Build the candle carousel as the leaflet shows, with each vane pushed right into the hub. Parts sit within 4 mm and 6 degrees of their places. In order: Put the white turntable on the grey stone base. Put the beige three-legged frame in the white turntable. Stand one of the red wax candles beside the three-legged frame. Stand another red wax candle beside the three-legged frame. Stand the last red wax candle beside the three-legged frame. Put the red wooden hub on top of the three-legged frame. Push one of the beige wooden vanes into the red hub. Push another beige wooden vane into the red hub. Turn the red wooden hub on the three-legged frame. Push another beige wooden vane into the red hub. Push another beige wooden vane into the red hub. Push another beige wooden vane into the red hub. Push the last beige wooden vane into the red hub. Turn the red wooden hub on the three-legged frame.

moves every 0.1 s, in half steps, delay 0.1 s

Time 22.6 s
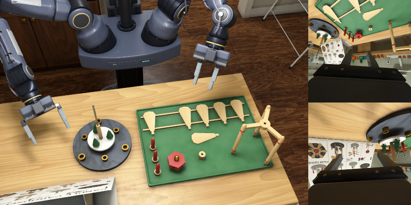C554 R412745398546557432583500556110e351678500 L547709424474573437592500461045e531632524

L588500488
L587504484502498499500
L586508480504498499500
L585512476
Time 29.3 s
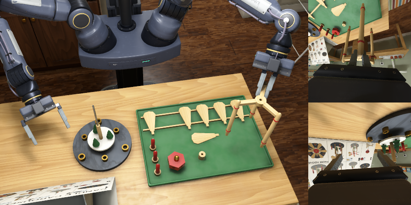C554 R412745398546557432583500556110e351678500 L580698408474576441591499459013e538643498

L417494523500508500500
L415502524501510502500
L415504524501510502500
L415504524500510500500
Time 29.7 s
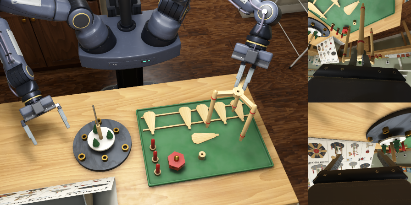C554 R412745398546557432583500556110e351678500 L559696413469576443588500453013e531637508

L418500525500510500500
L413498524500512500500e486484546
L411498525500512500500
L414498526500510500500
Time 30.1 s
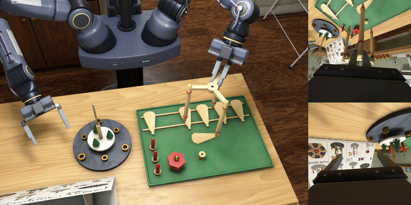C554 R412745398546557432583500556110e351678500 L543696417466576445584499447013e527633518

L416498527501510502500
L416500525501510502500
L413502524500510500500
L415500524500510500500
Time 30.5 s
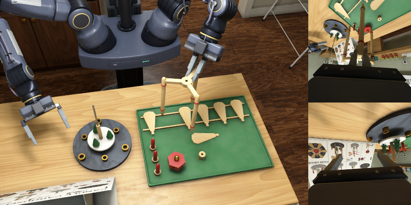C554 R412745398546557432583500556110e351678500 L524696422462577448580500441013e523631526

L416500525501510502500
L416502525501510502500
L416504525500510500500
L417502521500510500500
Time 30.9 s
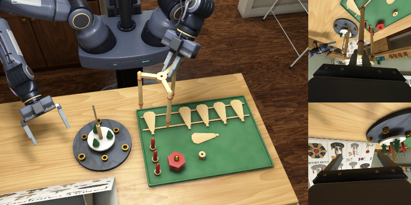C554 R412745398546557432583500556110e351678500 L505696427458577451576500435013e519630531

L413500516500510500500
L420502497498506501500
L423502478498506501500
L424504467e454512463
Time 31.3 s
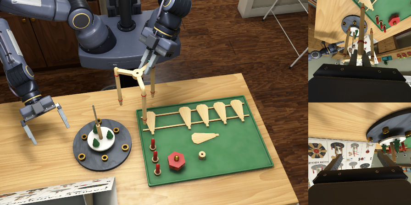C554 R412745398546557432583500556110e351678500 L487696428456577453572500431013e511631529

L426504465501504502500
L426504467
L423506463498504501500
L430514457498502501500
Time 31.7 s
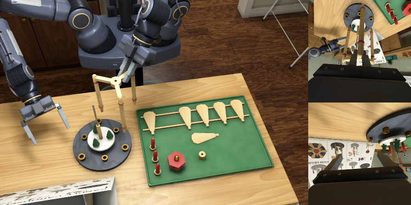C554 R412745398546557432583500556110e351678500 L470697419454577455570500429013e500635521

L440522455
L454526461
L467524472
L483524484
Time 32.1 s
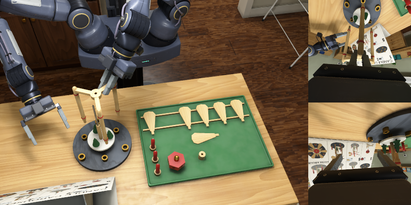C554 R412745398546557432583500556110e351678500 L458702410454577455570500428013e491641512

L496520495
L502510501
L503504503
hold
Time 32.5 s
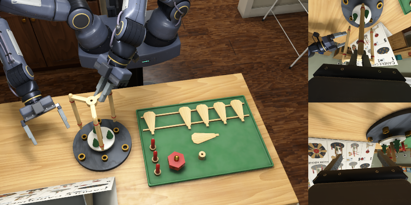C554 R412745398546557432583500556110e351678500 L456705408454576455570500428013e491642511

hold
hold
hold
L503500503
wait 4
L502502501
L501504502
L501508504
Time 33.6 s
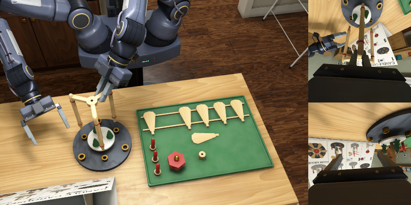C554 R412745398546557432583500556110e351678500 L456705408454576455570500428013e491642511

L501510504
L501510504
L503512503
L503512503
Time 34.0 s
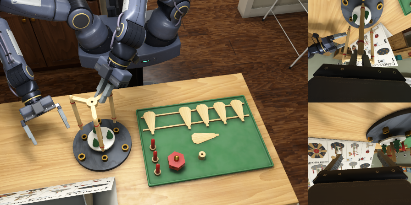C554 R412745398546557432583500556110e351678500 L456707409454576455570500428013e491642510

L501512504
L501512504
L501514504
L502514501
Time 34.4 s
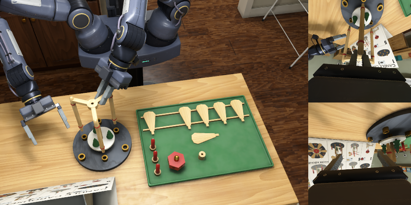C554 R412745398546557432583500556110e351678500 L456710409454576455570500428013e490643510

L502512501
L502510501
L501510502
L502512501
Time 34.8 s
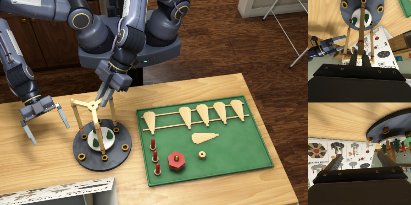C554 R412745398546557432583500556110e351678500 L456712409454576455570500428013e490643509

L503512503
L503512503
L501512504
L501512502
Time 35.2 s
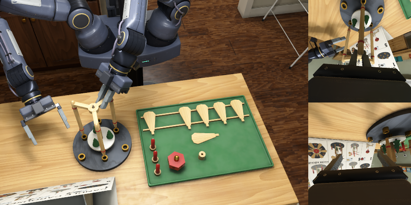C554 R412745398546557432583500556110e351678500 L456715409454577455570500428013e490643508

L501510502
L501510504
L501512504
L501512502
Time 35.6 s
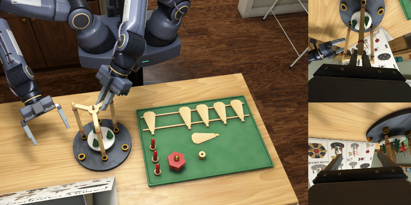C554 R412745398546557432583500556110e351678500 L456717409454576455570500428013e490644507

L502512501
L503512503
L503512503
L501512502
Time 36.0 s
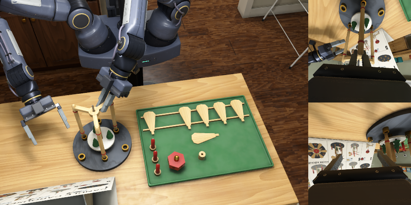C554 R412745398546557432583500556110e351678500 L456720409454576455570500428013e490644507

L501512502
L501514502
L502514501
L502512501
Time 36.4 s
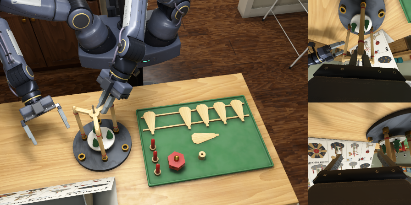C554 R412745398546557432583500556110e351678500 L456722408454577455569500428013e490645505

L502512501
L501510504
L501500502
L501500502
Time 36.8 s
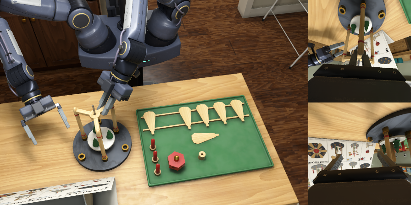C554 R412745398546557432583500556110e351678500 L456724408453576455570500428013e490645505

hold
hold
hold
hold
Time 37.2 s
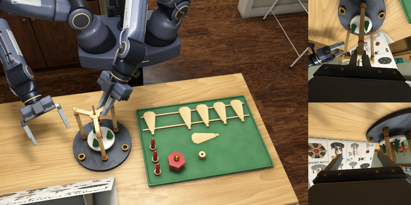C554 R412745398546557432583500556110e351678500 L456723408454576455570500428013e490645505

hold
hold
L501502504
L501504504
L501506504
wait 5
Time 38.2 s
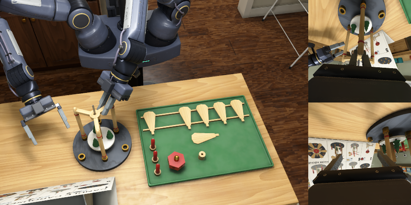C554 R412745398546557432583500556110e351678500 L456724408453576455570500428013e490645505

hold
hold
L502500501
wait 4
L501502504498500501518
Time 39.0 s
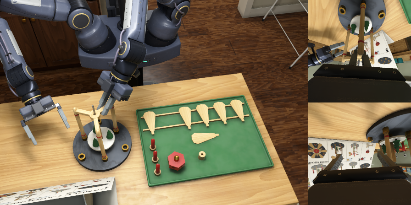C554 R412745398546557432583500556110e351678500 L456723408454576455570500428013e490645505

hold
L501502504500500500500
hold
L502500501
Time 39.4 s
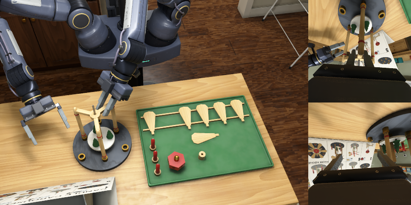C554 R412745398546557432583500556110e351678500 L456724409454576455569500428031e490645505

L502500501
hold
hold
R504498513501502502491 L506496507
R507496525502506501471 L512490513
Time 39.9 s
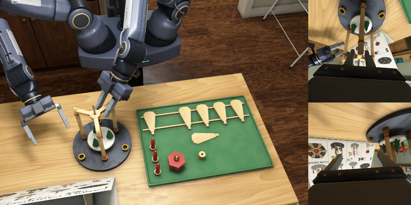C554 R412745399545557432583500555110e352676500 L456723409454576455570500428031e490645506

R511492540505512503500 L520476521
R515492554507514504460 L526468526500498500500
R523490566507516504465 L541464528500496500500
R529494573509518504469 L552468529500494500500
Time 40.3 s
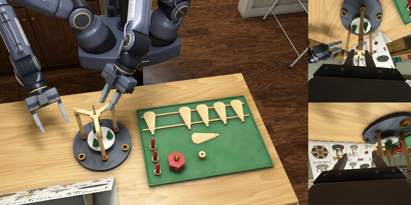C554 R415743410537561430588500547062e366656503 L462717413454576454570500429031e494640512

R542496561507516504500 L561478527500490500500
R554498545505514503494e591440498 L565486525498488501500
R565500534504510501500 L567492525499488502500
R573502530504508501495e554474487 L570492526499486502500
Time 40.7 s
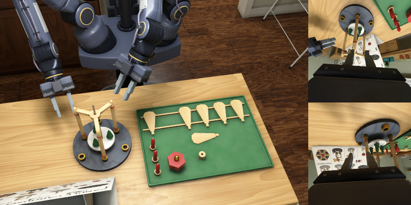C554 R426742420528565429593500537041e385642502 L475713419457575450576500435031e501636519

R578502528502508501500 L572492526500486500500
R581504529505508503496 L571494524500486500500
R582502527505508503500 L570500520498486501500
R584500525502508501500e547494476 L573506515498488501500
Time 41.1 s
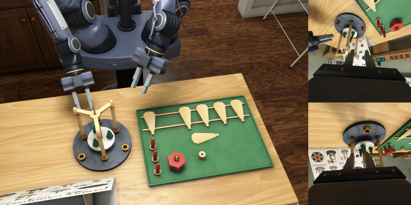C554 R443742426523567430595500531032e397639497 L491711423462575445583500444031e509632525

R582500519502508499500 L572514505498488501500
R582502510504506499500 L572524497498488501500
R582502502502506501500 L571528493498488501500
R583502500502506501500 L571528493498490501500
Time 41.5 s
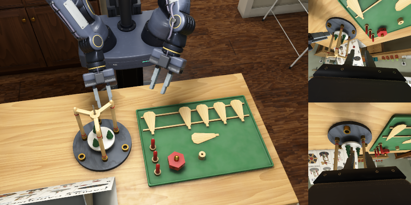C554 R460742428519569430597500526032e408639490 L506715423467574441587500451031e516632524

R587502501502506499500 L575528494498490501500
R585500499502506499500 L573528494498490501500
R582502498502504499500 L571528495498490501500e533504478
R582504496502504499500 L571528495498488501500
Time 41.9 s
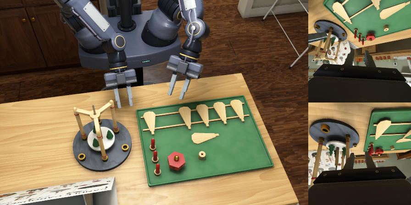C554 R479742427516570430598500522032e422641483 L522721421471573438591500458031e523633519

R569510479 L569528495498488501500
R555516458500502500500 L569530495498490501500
R542524443e532534458 L571530495498490501500
R534530435 L573528494498488501500
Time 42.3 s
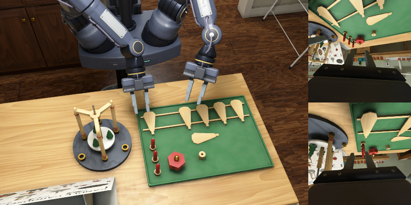C554 R492745419514571431598500520032e432647475 L538727420476572435594500465031e529635513

R527528439 L565524494498490501500
R525524447 L555522495498492501500
R518516462 L538518496
R511512474 L525512499500496500500
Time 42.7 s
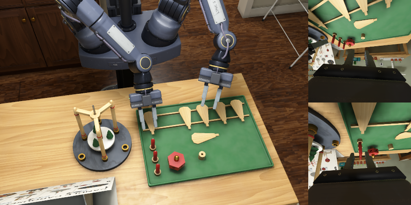C554 R497750407514571431598500520032e438654468 L550732418479571433596500471031e533638507

R505508488 L511506501
L502504501
hold
hold
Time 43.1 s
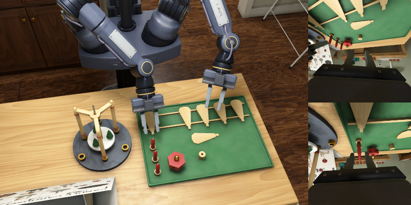C554 R498751405514570431598500520032e438655467 L551733418480571433596500472031e533638506

L499500502
hold
hold
R496500501
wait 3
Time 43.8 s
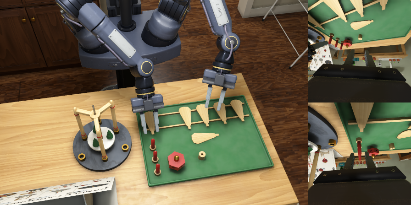C554 R498751405514570431598500520032e438655468 L551732418480571433596500472031e533638507

R499508498500500500503
R502514491500500500497
R503524482
R506532476500500500496
